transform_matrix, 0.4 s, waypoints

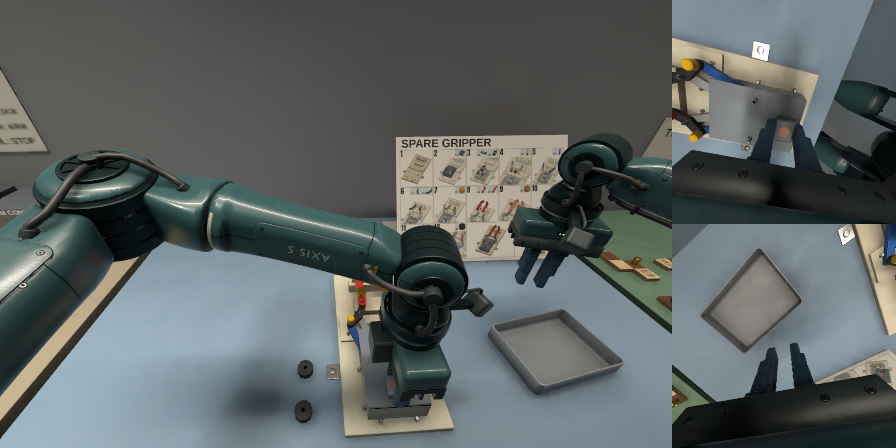R 443 -359 111, 0 0 -100, 32 95 0, 19. L 305 -100 61, -1 1 -100, -100 0 1, 25. Base. Camera 118 -5 443, 84 -5 -54, -6 -100 0
right matrix: -0.946 0.324 0.004 0.443 0.324 0.946 0.003 -0.359 -0.003 0.004 -1.000 0.111; gripper: 0.019
left matrix: 0.004 -1.000 -0.014 0.305 -1.000 -0.004 0.011 -0.100 -0.011 0.014 -1.000 0.061; gripper: 0.025
base: 0.000 0.000 0.000

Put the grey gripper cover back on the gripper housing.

left matrix: 0.004 -1.000 -0.014 0.304 -1.000 -0.004 0.011 -0.100 -0.011 0.014 -1.000 0.060; gripper: 0.040
